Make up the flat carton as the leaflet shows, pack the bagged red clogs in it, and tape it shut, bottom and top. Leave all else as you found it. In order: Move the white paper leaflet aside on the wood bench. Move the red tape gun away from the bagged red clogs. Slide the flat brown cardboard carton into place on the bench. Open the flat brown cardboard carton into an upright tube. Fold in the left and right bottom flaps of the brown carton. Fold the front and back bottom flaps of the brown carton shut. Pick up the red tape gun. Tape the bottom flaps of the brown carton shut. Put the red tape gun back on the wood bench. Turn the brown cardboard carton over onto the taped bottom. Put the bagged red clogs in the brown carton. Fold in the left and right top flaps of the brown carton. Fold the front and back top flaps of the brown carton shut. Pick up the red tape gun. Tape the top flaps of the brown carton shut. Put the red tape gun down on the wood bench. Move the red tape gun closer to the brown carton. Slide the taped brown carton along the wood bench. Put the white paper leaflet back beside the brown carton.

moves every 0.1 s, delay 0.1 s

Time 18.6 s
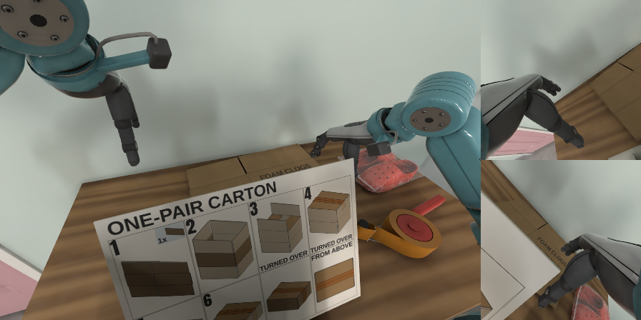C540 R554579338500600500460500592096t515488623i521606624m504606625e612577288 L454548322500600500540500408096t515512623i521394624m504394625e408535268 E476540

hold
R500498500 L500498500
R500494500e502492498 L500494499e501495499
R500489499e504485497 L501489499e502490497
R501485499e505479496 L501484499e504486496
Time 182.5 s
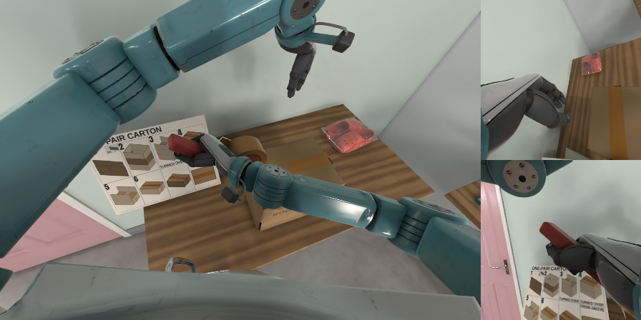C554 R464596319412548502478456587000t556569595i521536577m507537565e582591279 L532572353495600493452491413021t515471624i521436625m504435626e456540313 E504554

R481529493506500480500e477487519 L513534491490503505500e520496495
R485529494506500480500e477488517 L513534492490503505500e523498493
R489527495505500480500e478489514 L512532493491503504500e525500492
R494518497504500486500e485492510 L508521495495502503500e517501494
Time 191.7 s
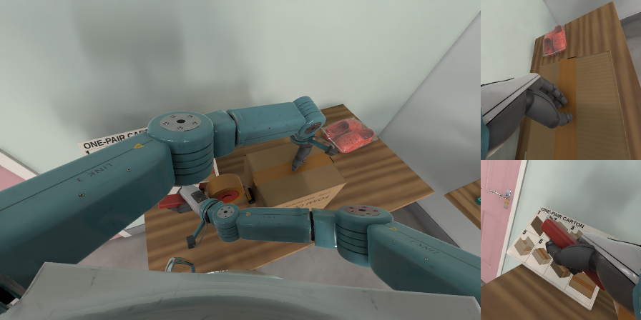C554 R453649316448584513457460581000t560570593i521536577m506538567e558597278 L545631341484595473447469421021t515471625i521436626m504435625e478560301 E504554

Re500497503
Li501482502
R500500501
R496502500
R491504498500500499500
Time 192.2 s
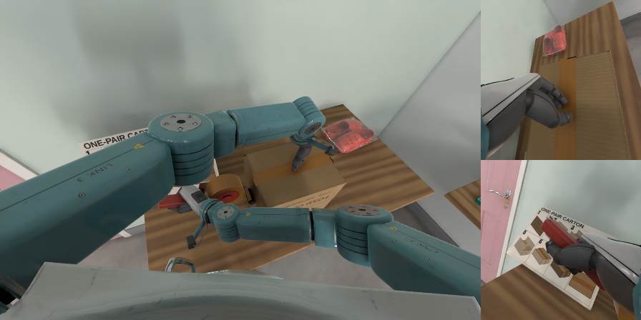C554 R453649316448584513457460581000t560570593i521536577m506538567e558596278 L545631341484595473447468421021t515471625i521435625m504435625e478560301 E504554

R488503497500500500500 Li500482502
R488501496
R493500498
hold
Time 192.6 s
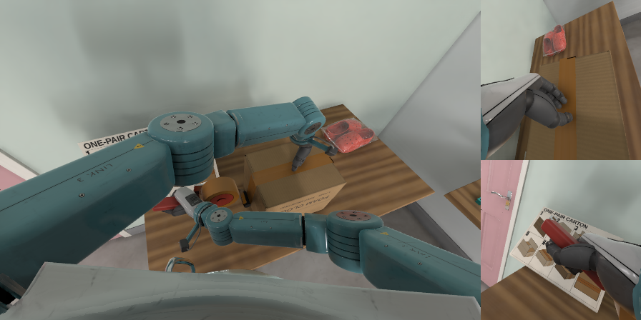C554 R449650314447584513457460581000t560570593i521536577m506538566e554598276 L545631341484595473447468421021t515471625i521435625m504435625e478560301 E504554

hold
hold
R500498505501501494500e497499501
R500496508503501490500e494497503
R500495508504501488500e492495504 Li501483503
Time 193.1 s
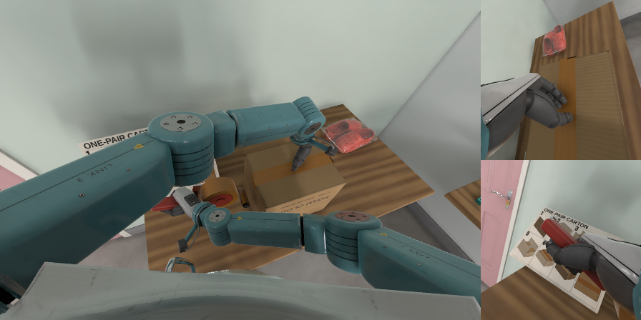C554 R448650315449585514457460581000t560570593i521536577m506538566e552598275 L545631341484595473447468421021t515471625i521435625m504435625e478560301 E504554

R500495509504501488500e491495504
R500495506503501488500
R502495503503501489500
R503494502503500489500e496497502
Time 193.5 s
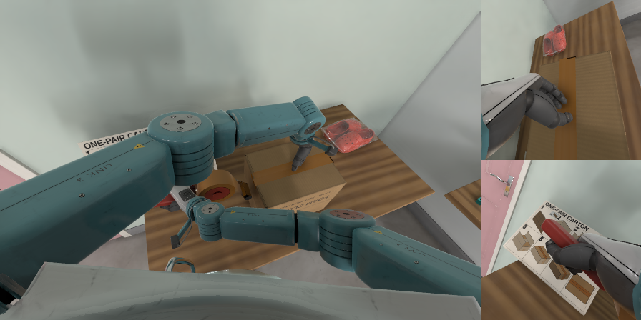C554 R449648318462591519452463580000t560570593i521536577m506538566e549597277 L545631341484595473447468421021t515471625i521435625m504435625e478560301 E504554

R504496502502500490500
R502497501501500493500
hold
hold
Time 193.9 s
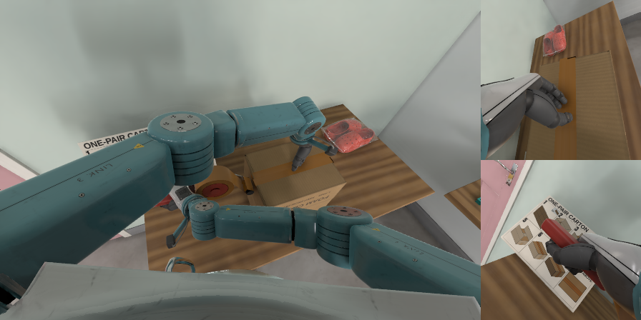C554 R450647319472594522448466579000t560570593i521536577m506538566e548596277 L545631341484595473447468421021t515471625i521435625m504435625e478560301 E504554

hold
R500492499499499501500 L494489501t500505500i500476502m500494500e493490506
R499485496499498504500 L492467504500500502500t500511500i500469500m500489500
R499481495499498505500 L494449507t500516500i500476497m500484500
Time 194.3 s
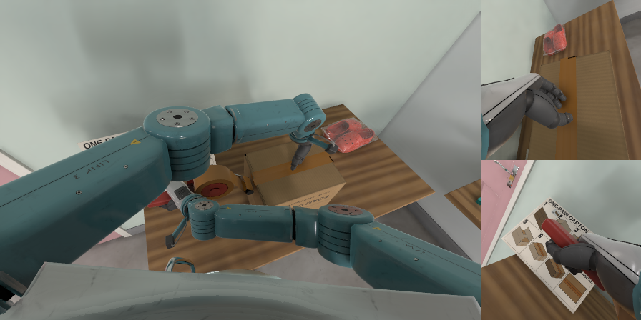C554 R450644318470593521448466578000t560570593i521536577m506538566e548595277 L544627341482595473448467421033t515473625i521419628m504433625e477559301 E504554

R498480493499498505500 L495444506501499500500t500518500i500494498m500483500
R498480493499498505500 L494444507502499499500t500519500i500499500m500482500
R498480495499498505500 L492445510504499498500t500519500i500497501m500482500e483470511
R500481497498498505500 L489447514506498496500i500495500e478470511
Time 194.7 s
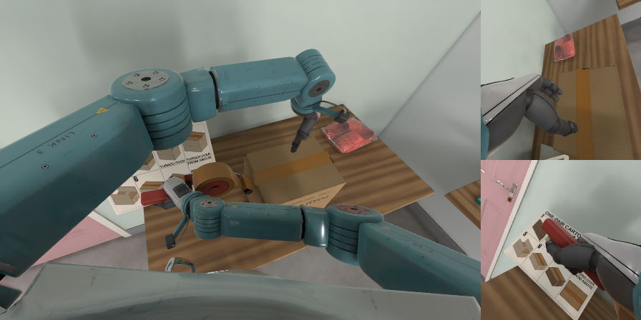C554 R449636315461590518450462578000t560570593i521536577m506538566e552596278 L541604344484596476448471420071t515494625i521406626m504412626e470548308 E504554

R501481498498498505500 L485449516508497495500e473473510
R501481498498499505500 L483450517510497495500e471475508
R502481499498500505500 L483449517511497494500e471474506
R503481499498500505500 L484450518511496494500
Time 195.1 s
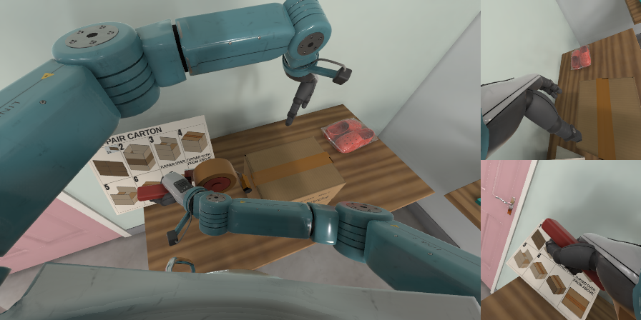C554 R449628314452586515452460578000t560570593i521536577m506538566e556595279 L535582352492599488449486415088t515505625i521401625m504402626e459536312 E504554

R504480501499499505500e510498505 L484450518511496494500
R504480502499500505500e510498506 L484451517511496494500
R504480503498500505500e509497505 L483452516512496494500
R504480502498500505500e508496504 L475456513511496494500
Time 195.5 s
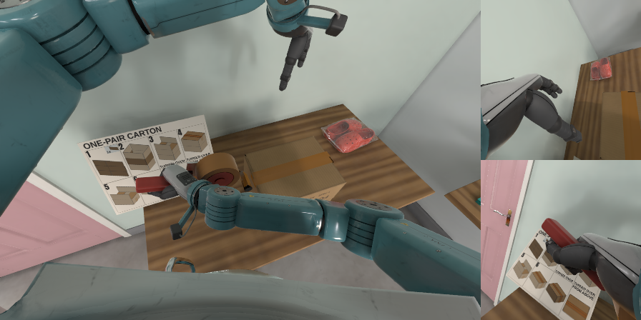C554 R450620314443581513456457579000t560570593i521536577m506538566e560595279 L529561360502600505454505411088t515505625i521401625m504402626e449526313 E504554

R504480502498500505500e508496504 L464464509510496494500
R504480501498500504500e508496504 L454476503507497496500
R504480502498500504500e508496504 L448487497505497498500
R504480501498500505500e508497503 L445495494503496499500
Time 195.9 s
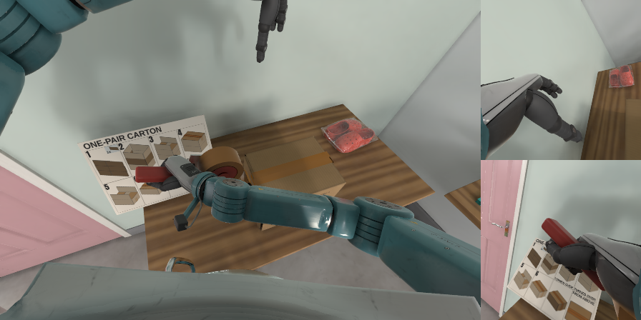C554 R451611315436576510460456580000t560570593i521536577m506538566e564594280 L513547363508598518460520411088t515505625i521401625m504402626e433521312 E504554

R504480501498500505500e508497503 L445497492502496499500
R504480500499500505500e507497503 L445498492502497499500
R507479501499500505500e510497502 L448498492502497499500
R521475503497500508500e524496499 L464501493501498500500
